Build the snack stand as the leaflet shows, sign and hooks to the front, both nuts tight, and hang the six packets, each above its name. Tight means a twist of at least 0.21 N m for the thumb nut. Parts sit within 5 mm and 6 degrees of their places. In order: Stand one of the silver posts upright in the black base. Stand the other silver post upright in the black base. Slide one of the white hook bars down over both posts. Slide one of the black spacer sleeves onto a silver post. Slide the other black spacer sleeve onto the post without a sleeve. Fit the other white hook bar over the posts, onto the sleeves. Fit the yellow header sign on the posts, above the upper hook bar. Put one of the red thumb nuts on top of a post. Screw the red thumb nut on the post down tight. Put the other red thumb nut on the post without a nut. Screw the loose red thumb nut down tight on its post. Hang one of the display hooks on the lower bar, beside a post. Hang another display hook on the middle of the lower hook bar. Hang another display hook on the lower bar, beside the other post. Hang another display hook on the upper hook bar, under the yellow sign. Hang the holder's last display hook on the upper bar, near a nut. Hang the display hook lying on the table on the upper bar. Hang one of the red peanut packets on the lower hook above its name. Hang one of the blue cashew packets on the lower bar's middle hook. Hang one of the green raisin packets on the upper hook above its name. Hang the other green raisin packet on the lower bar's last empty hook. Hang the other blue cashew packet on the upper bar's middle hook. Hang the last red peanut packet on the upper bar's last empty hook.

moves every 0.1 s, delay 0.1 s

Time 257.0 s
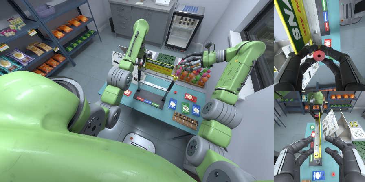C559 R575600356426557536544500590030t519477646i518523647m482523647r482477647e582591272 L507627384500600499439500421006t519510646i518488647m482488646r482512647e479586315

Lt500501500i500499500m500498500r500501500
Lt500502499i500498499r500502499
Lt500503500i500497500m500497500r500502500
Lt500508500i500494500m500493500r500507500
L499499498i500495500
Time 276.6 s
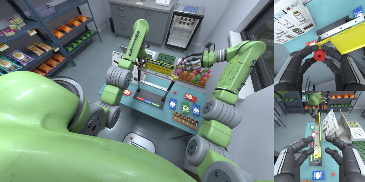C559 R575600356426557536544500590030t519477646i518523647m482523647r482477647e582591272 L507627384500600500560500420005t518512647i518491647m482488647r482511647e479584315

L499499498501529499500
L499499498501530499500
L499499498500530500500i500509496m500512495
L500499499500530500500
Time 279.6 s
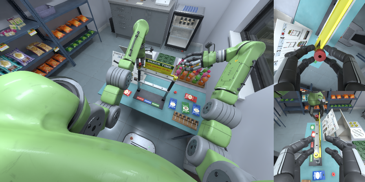C559 R575600356426557536544500590030t519477646i518523647m482523647r482477647e582591272 L507627384500600500512500401023t518519647i518481647m482481646r482520646e479584315

L499500498500459500500e501501502
L500499498500475500500
hold
hold
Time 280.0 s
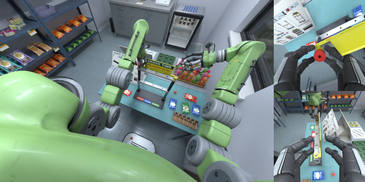C559 R575600356426557536544500590030t519477646i518523647m482523647r482477647e582591272 L507627384500600500561499421023t518519647i518481647m482481646r482519646e479584315

Lt500499500
Lt500494500i500505500m500504500r500495500
hold
Lt500494500i500505500m500504500r500495500
Lt500494500i500505500m500504500r500495500
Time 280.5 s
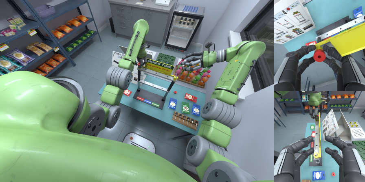C559 R575600356426557536544500590030t519477646i518523647m482523647r482477647e582591272 L507627384500600500562499421015t518515647i518484647m482483646r482516647e479584315

Lt500495500i500505500m500504500r500495500
Lt500494500i500505500m500504500r500495500
L499499499t500498499i500502499m500502499r500498499
Lt500495497i500507497m500507497r500492497
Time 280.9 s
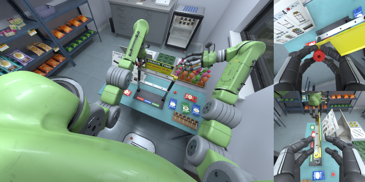C559 R575600356426557536544500590030t519477646i518523647m482523647r482477647e582591272 L507627384500600500562499421005t518509648i518488647m482486647r482513647e479584315

Lt500492495i500513494m500513494r500487494
Lt500490495i500515493m500515493r500485493
hold
Li500509496m500515494r500485494
L499498498501507500500i500510496m500514495r500486494
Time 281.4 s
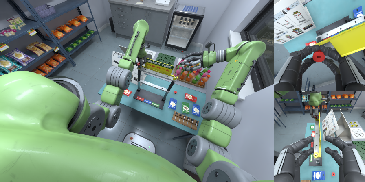C559 R575600356426557536544500590030t519477646i518523647m482523647r482477647e582591272 L507627384500600499562499421000t519507645i518493645m482488646r482511646e479584315

L499498498501519500500
L499499498500527500500
L499499498500530500500t500494497i500508496m500511495r500488495
L499498498500530500500
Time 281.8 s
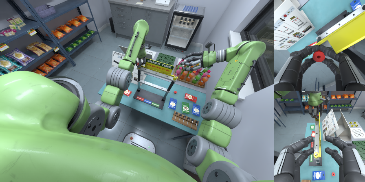C559 R575600356426557536544500590030t519477646i518523647m482523647r482477647e582591272 L507627384500600500542500409000t519506645i518493645m482488646r482511646e479585315

L500498498500530500500
L500498498500530500500
L499498498500530500500e501500502
L499498498500530499500t499496498i500505497m500509496r500490496e501499502
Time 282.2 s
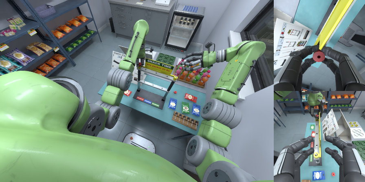C559 R575600356426557536544500590030t519477646i518523647m482523647r482477647e582591272 L507627384500600500499500400000t519506645i518493645m482488646r482511646e480587315

L500498498500530499500e501498502
L500499499500529500500e501499503
L499499499500529500500e501500503
L499499499500522500500e501501503
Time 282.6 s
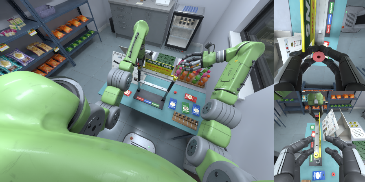C559 R575601356426557536544499590030t519477646i518523647m482523647r482477647e582592272 L507628384500600500457500410000t519506645i518493645m482487646r482511646e480588315

L499499499500511500500e501500502
hold
hold
Li500506498
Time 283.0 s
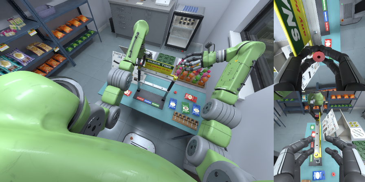C559 R575601356426557536544500590030t519477646i518523647m482523647r482477647e582591272 L507628384500600499439500421000t519506645i518493645m482487646r482511646e479587315

Lt500498499i500504498m500508497r500492496
Lt500504500i500497500m500502499r500499498
Lt500511501i500491501m500496500r500505500
Lt499512502i500489502m500494501r500507501
Li500488502m500494501r500507501
Li500490502m500496500
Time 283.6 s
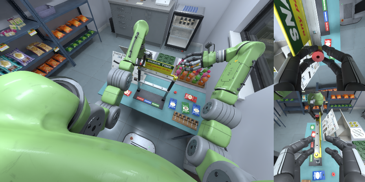C559 R575601356426557536544500590030t519477646i518523647m482523647r482477647e582591272 L507628384500600499439500421012t519515646i518488645m482483646r482515646e479587315

Lt500501500i500493501r500502500
Li500499501m500499500
L499499499500488500500i500502500m500501500
L499498498500471500500
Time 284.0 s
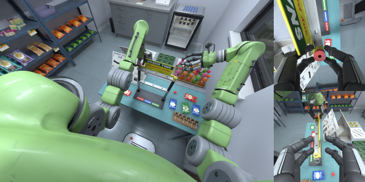C559 R575601356426557536544500590030t519477646i518523647m482523647r482477647e582591272 L507628384500600499439500421025t518519647i518478647m482480646r482519647e479587315

L499498498500459500500
L499499498501455500500e500496500
L499499498501455500500e501500501
L500500498500455500500e501501502
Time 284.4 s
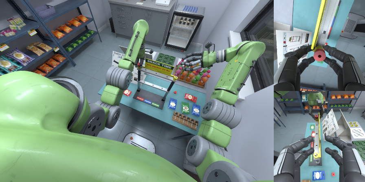C559 R575600356426557536544500590030t519477646i518523647m482523647r482477647e582591272 L507627384500600500487500401022t518519647i518480647m482481646r482519647e479584314

L500499499500455500500e501499503
L499500499500456500500e501500503
L499499499500467500500e500499502
L499499499500484500500
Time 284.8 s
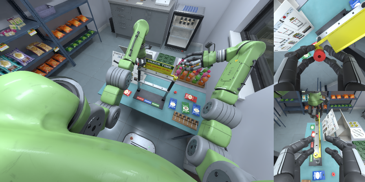C559 R575600356426557536544500590030t519477646i518523647m482523647r482477647e582591272 L507627384500600500550500414022t518519647i518480647m482481646r482519647e479584315

hold
hold
Lt500496500i500504500m500503500r500497500
Lt500495500i500506500m500505500r500495500
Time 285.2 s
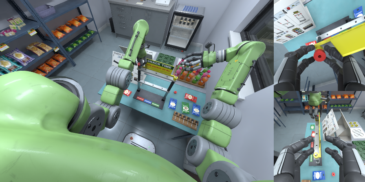C559 R575600356426557536544500590030t519477646i518523647m482523647r482477647e582591272 L507627384500600500562500421022t518519647i518481647m482481646r482519647e479584315

Lt500495500r500495500
Lt500495500i500506500m500505500r500495500
Lt500495500i500506500m500505500r500495500
Lt500494500i500506500m500505500r500495500
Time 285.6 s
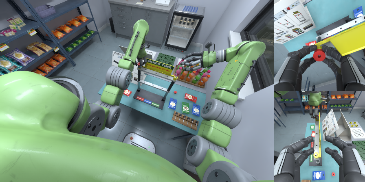C559 R575600356426557536544500590030t519477646i518523647m482523647r482477647e582591272 L507627384500600500562500421009t518512647i518487647m482486647r482514647e479584315

Lt500494500i500506500m500505500r500494500
Lt500493499i500507499m500506499r500493499
L499499498500503500500m500507499r500493499
L499499498500513500500m500507499r500492499
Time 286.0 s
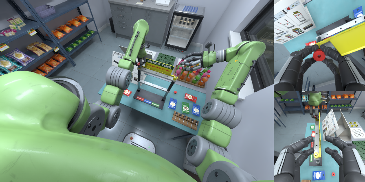C559 R575600356426557536544500590030t519477646i518523647m482523647r482477647e582591272 L507627384500600500561500421002t519508648i518490648m482488648r482512648e479584315

L500499499500524500500m500508499
L500500499500529500500t500493497i500510496m500508496r500491496
L500500499500530499500t499489495i500516493m500514493r500485493
L500500499500530499500t499486494i500521490m500518491r500481490
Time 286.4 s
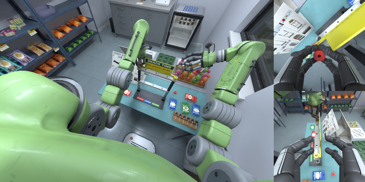C559 R575600356426557536544500590030t519477646i518523647m482523647r482477647e582591272 L507627384500600500532500405000t519507647i518491648m482490648r482510648e479585315

L499500499500530500500m500517492
L499499499501530500500i500519491
L499499498500530500500i500518491
L499499498500530500500e501499502
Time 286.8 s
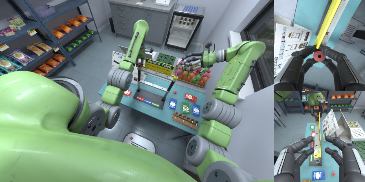C559 R575600356426557536544500590030t519477646i518523647m482523647r482477647e582591272 L507627384500600500488500401000t520504647i518493647m482492647r482508647e479587315

L499499498500529500500e501498502
Re501500502 L499498498500529500500e501497501
L499498498500527500500
L500498499500517500500
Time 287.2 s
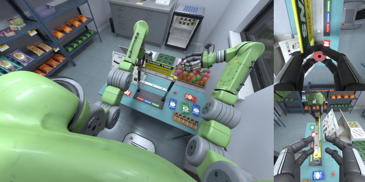C559 R575601356426557536544499590030t519477646i518523647m482523647r482477647e582592272 L507628384500600499448500415000t520504647i518493647m482492647r482508647e479588315

hold
hold
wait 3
L499498498
hold
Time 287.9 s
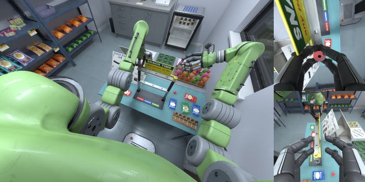C559 R575601356426557536544500590030t519477646i518523647m482523647r482477647e582592272 L507628384500600499440499420000t520504647i518493647m482492647r482508647e480588315

hold
Lt499490495m500515493r500483492
Lt499497497i500510495m500508496r500490495
Lt499508499i500497498m500497499r500502498
Lt499514500i500489499m500490500r500510499
Lt498514500i500487499m500488500r500510499
Lt498512501i500488500m500489501r500510500
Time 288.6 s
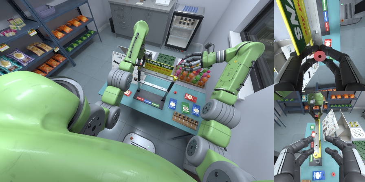C559 R575601356426557536544500590030t519477646i518523647m482523647r482477647e582592272 L507628384500600499440499420005t520511646i518490646m482489646r482512646e479588315

Lt499505500i500495500m500495500r500505500
Lt500500501i500499500m500499500r500501500
L499500499500496500500t500498500m500501500r500499500
L499500499500480500500i500501500
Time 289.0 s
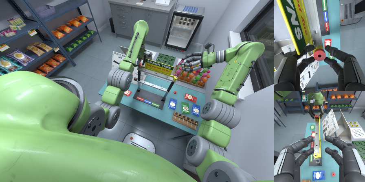C559 R575601356426557536544500590030t519477646i518523647m482523647r482477647e582592272 L507628384500600499440500420025t518521647i518480646m482480646r482521646e480588316

L499499498500464500500
L499499498500457500500
L499499498501456500500e500496501
L499499499501455500500e501500502
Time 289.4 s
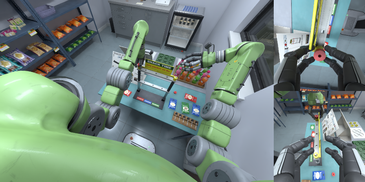C559 R575601356426557536544500590030t519477646i518523647m482523647r482477647e582592272 L506628384500600499479499402023t518519646i518480646m482481647r482520646e479585315

L500500499500455500500e501501502
L499499499500455500500e501500503
L499499498500460500500e501501502
L499499498500476500500
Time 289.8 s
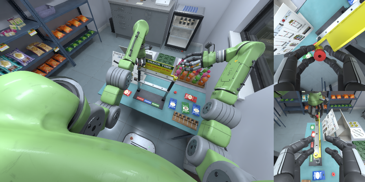C559 R575601356426557536544500590030t519477646i518523647m482523647r482477647e582592272 L507627384500600500543500410023t518519646i518480646m482481647r482520646e479584315

L500499498500491500500
hold
L499499499
L499499499
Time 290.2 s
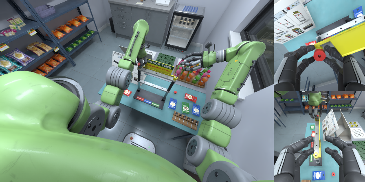C559 R575600356426557536544500590030t519477646i518523647m482523647r482477647e582592272 L507627384500600500562500421023t518519646i518480646m482481647r482520646e479584315

L499498499
L499497498
hold
hold
hold
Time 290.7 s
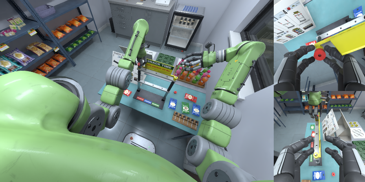C559 R575600356426557536544500590030t519477646i518523647m482523647r482477647e582592272 L507627384500600500562500421023t518519646i518480646m482481647r482520646e479584315

hold
hold
L500500499
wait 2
Li500499500
Lt500495500i500504500m500505500r500496500
hold
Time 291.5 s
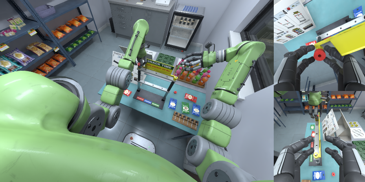C559 R575600356426557536544500590030t519477646i518523647m482523647r482477647e582592272 L507627384500600500561500421023t518519646i518480646m482481647r482519646e479584315

Lt500495500m500505500r500496500
L499499499t500495500i500504500m500505500r500496500
Lt500495500i500504500m500505500r500496500
Lt501500500m500505500r500496500
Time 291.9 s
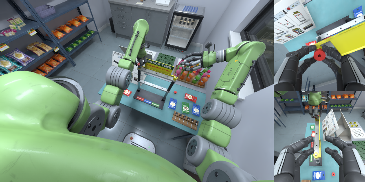C559 R575600356426557536544500590030t519477646i518523647m482523647r482477647e582592272 L507627384500600500561500421012t518513647i518485646m482487647r482514646e479584315

Li500504501m500500499r500496501
Li500504500m500500499r500498500
Li500504501r500501500
Lt500497499i500504499m500505499r500495498
L500500498500505500500t500493498i500508496m500510497r500489496
L500500498500512500500t500492497i500510495m500512496r500487495
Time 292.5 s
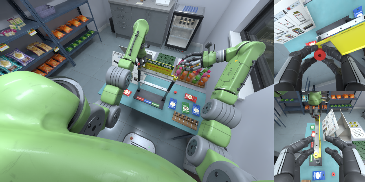C559 R575600356426557536544500590030t519477646i518523647m482523647r482477647e582592272 L507627384500600500562500421008t519514647i518489647m482488646r482513647e479584315

L500500499500516500500m500510496
L500500499500518500500
L500499498501518499500t499495498
L499499498501518499500
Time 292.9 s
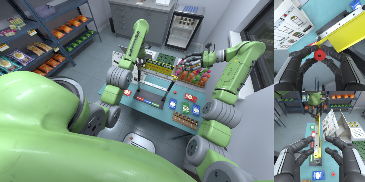C559 R575600356426557536544500590030t519477646i518523647m482523647r482477647e582592272 L507627384500600500544500410005t519511646i518490646m482490646r482511647e479585315

L499499499500518500500
L499499499500518500500
L500499499500518500500
L499499498500517500500
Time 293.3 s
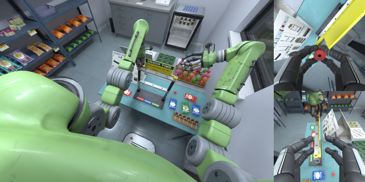C559 R575600356426557536544500590030t519477646i518523647m482523647r482477647e582592272 L507627384500600500519500402005t519511646i518490646m482490646r482511647e479586315

L499499498500517500500
L500499499500518500500
L500499499500518500500
Re501500502 L500499498500518500500e501497502
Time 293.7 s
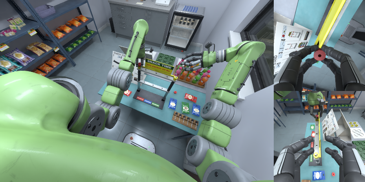C559 R575600356426557536544500590030t519477646i518523647m482523647r482477647e582592272 L507627384500600500493500400005t519511646i518490646m482490646r482511647e479587315

L499499498500517500500
L499499499500518500500
L499499499500518499500
L500498499500518500500
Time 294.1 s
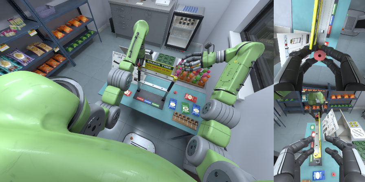C559 R575601356426557536544500590030t519477646i518523647m482523647r482477647e582593272 L507628384500600500467500405005t519511646i518490646m482490646r482511647e480588315

L500498499500517500500
L500499498500517500500
L499499498500513500500
hold
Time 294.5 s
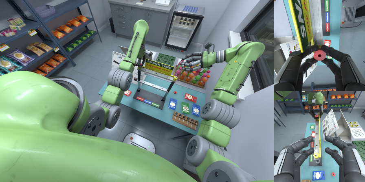C559 R575601356426557536544500590030t519477646i518523647m482523647r482477647e582592272 L507628384500600499444500417005t519511646i518490646m482490646r482511647e480589316

L499498498500502500500
hold
hold
Lt500497498i500506497m500506497r500492497
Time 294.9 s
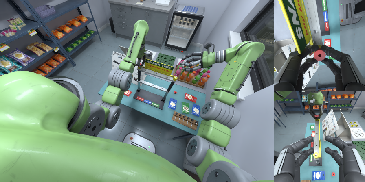C559 R575601356426557536544500590030t519477646i518523647m482523647r482477647e582592272 L507628384500600499439499421005t519511646i518490646m482490646r482511647e480589316

Lt500499500i500501500m500501500r500498500
Lt500501500i500499500m500499500r500501500
Lt500501500i500499500m500499500r500501500
Lt500502500i500498500m500498500r500502500
Lt500502500i500498500m500498500r500502500
Lt500506500i500493500m500493500r500506500
Lr500506499
